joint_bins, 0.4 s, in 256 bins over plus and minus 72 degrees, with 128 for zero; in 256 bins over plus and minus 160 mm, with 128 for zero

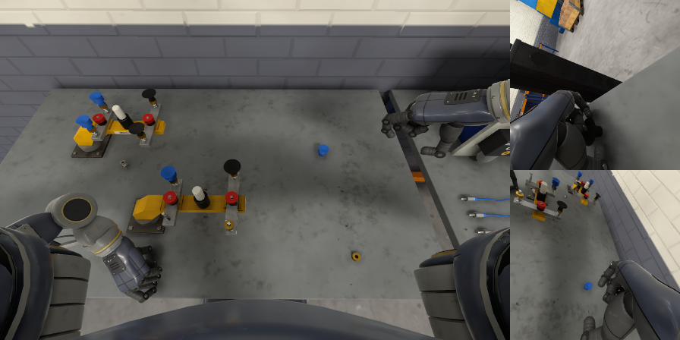R joints 90 77 -63 111 108 -89 -32, 361 -302 238, 0 0 -100, 58 82 0, 33, tips 16 14 109, 15 80 110, 6 43 74, -10 40 66, -22 39 60. L joints 102 78 -129 120 98 -80 -150, 151 248 1, 13 -34 -93, 94 35 0, 30, tips 15 -16 109, 15 -78 111, 6 -43 73, -10 -40 64, -21 -39 58. Torso joints 611. Base. Head 0 60. Camera 98 0 595, 50 0 -87, 0 -100 0

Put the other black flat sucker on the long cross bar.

128 128 128 128 128 128 128 89 128 128 128 128 128 128 128 128 128 128 128 128 128 128 128 128 127 127 127 127 128 128 55 129 125 128 129 132 128 128 128 128 128 128 128 128 128 128 128 128 128 128 128 128
